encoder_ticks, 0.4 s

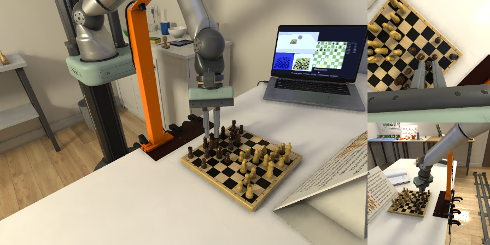R joints -29 60 -36 84 28 32 31, 689 13 822, 25 -23 -94, -67 -74 0, 13. Torso joints 530. Camera 1032 -346 1169, -67 52 -53, 65 76 -7
1719,2730,1639,3009,2368,2408,2405,13,530

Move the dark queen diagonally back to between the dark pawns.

1725,2747,1649,3005,2373,2393,2405,10,530
